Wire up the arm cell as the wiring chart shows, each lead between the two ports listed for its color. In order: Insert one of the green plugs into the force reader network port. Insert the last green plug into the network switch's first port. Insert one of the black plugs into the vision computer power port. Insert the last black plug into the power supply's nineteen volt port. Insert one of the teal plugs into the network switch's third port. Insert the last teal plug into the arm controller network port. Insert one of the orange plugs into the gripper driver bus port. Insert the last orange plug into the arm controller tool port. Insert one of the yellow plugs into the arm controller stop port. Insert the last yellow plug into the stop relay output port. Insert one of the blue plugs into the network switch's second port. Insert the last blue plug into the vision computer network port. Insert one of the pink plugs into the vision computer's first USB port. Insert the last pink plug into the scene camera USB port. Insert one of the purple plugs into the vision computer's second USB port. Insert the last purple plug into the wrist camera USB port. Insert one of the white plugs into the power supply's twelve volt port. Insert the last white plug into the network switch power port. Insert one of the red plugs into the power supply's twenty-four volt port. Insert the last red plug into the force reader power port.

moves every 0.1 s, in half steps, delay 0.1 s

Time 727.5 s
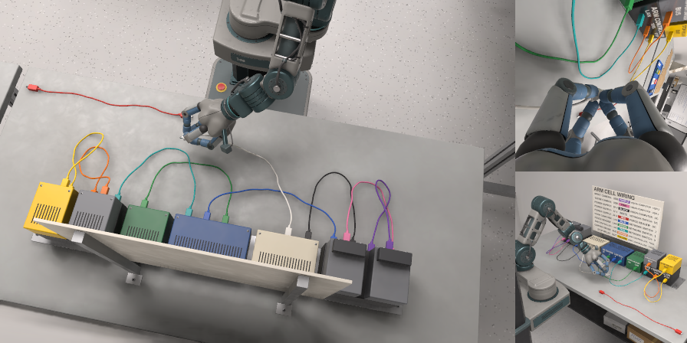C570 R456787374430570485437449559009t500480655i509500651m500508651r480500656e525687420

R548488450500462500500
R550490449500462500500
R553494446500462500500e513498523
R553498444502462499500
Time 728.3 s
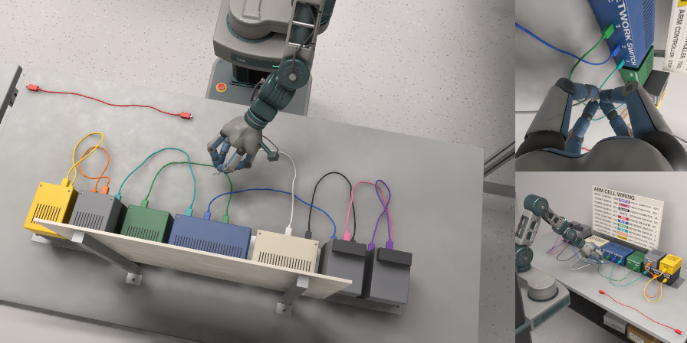C570 R479786350449570450415449515009t500480655i509500651m500508651r480500656e529686425

R544516448499462498500
R540518448499460498500
R534520450499460498500
R530522448501462497500
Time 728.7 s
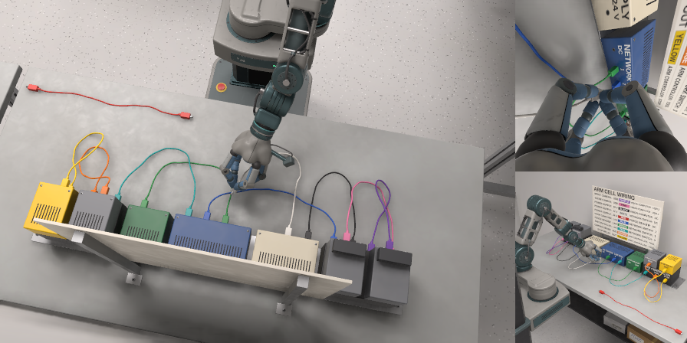C570 R488790338466570437414449490009t500480655i509500651m500508651r480500656e526688421

R521520446502464499500
R515518448500466500500
R506514452499474498500
R499512460499480498500
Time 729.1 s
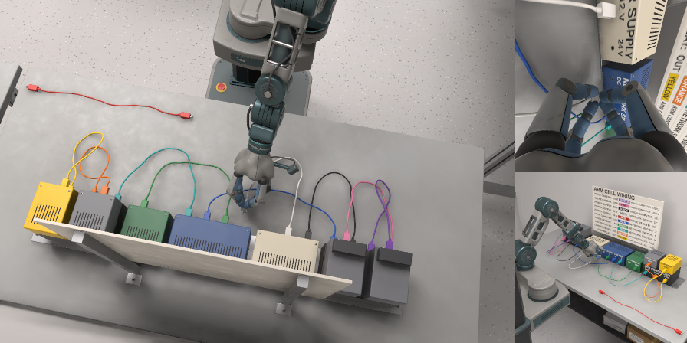C570 R493794327481571432419449470009t500480655i509500651m500508651r480500656e520691413

R497506475499488498500r534500476
R499502491
hold
R498500501
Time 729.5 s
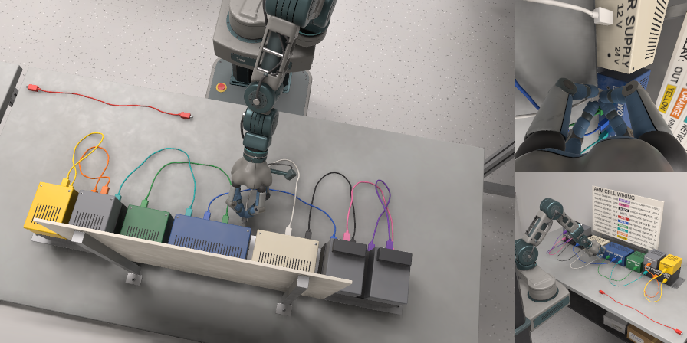C570 R493795324485570430421450466009t500480655i509500651m500508651r480500656e517692411

hold
hold
R500500493504502499500
R499500484506502498500
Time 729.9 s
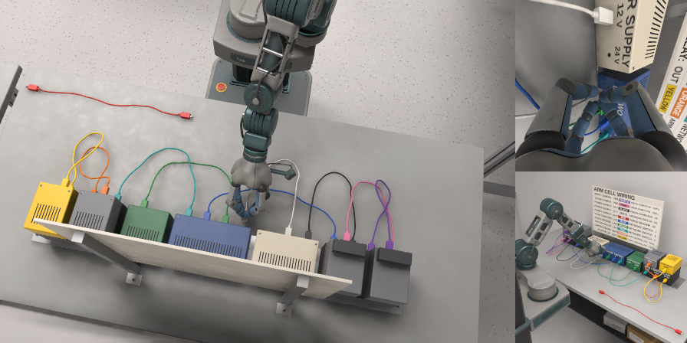C570 R492795323485571431420450466009t500480655i509500651m500508651r480500656e518692410

R499500484504502499500
R498500490
R499500491
R499502491
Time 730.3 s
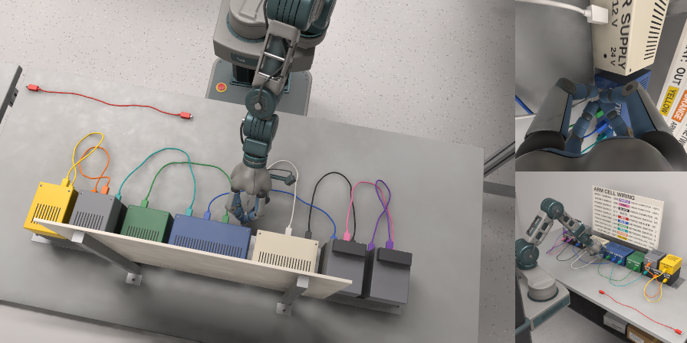C570 R492795320485573433420451465009t500480655i509500651m500508651r480500656e518693408

R496500491
R497498492
R497500492
hold
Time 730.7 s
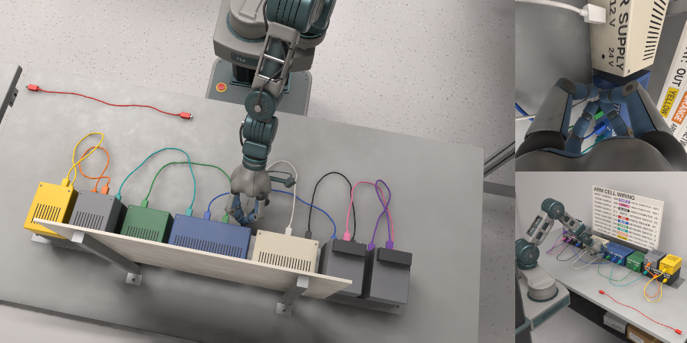C570 R492795319485573433420451465009t500480655i509500651m500508651r481500655e517693407

hold
R498500489
R496502483e501514494
R494502477e498514489
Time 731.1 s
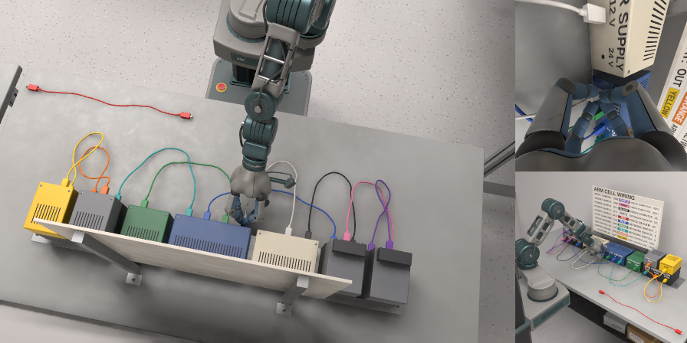C570 R492795318485573434420452465009t500480655i509500651m500508651r481500655e518694407

R495500475e498508489
R493500476
R497500485
R498498490
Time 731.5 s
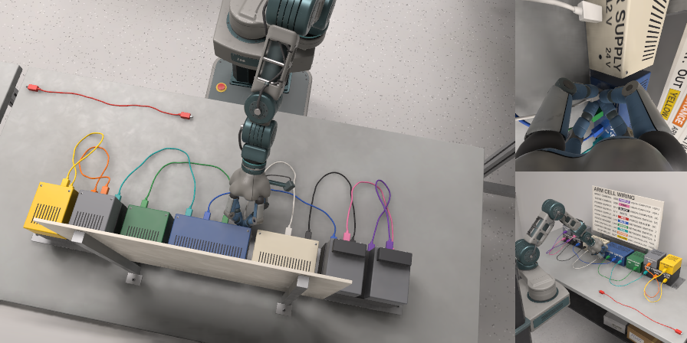C570 R491795317485574434420452465009t500480655i509500651m500508651r481500655e517695406

R499498496
R501498502
R501498504
R501498504
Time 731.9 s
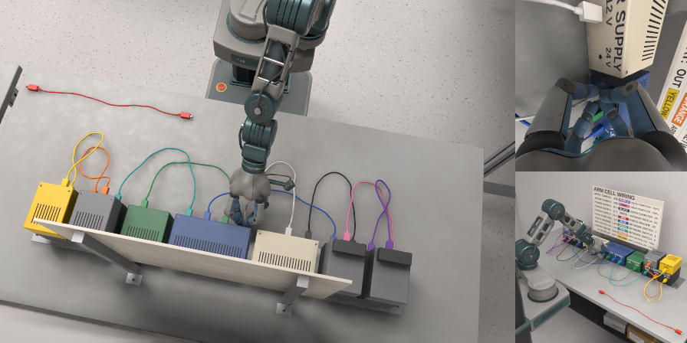C570 R491795318485573433420451465009t500480655i509500651m500508651r481500655e517695407

hold
hold
R499500503t500511494i488500492m500488492r518500490
R500500500t500500499i499500500m500499500r500500499
Rt500498500i502500500m500502500r498500500
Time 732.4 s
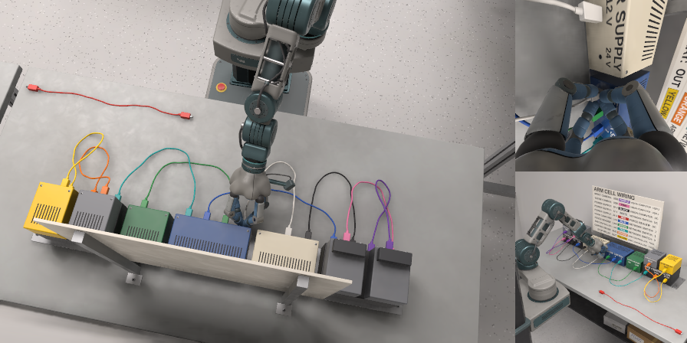C570 R491795317485572433420451465011t500479655i510500651m500509651r479500656e517695407

Rt500496500i504500500m500504500r496500500
R501500504
R501500509
R502498513t500499500
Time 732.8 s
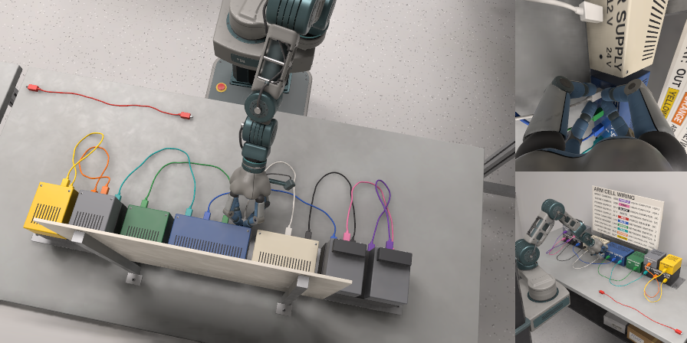C570 R492795318485573433420451465019t500475655i514500651m500513651r476500656e518694408

R503498518500498500500t500499501i506500502m500507502r498500500
R503488525500492500500t500498502i510500504m500511504r497500501
R499474534500484500500t500497502i512500505m500512505r496500502
R493468546500474500500t500497501i510500504m500510504
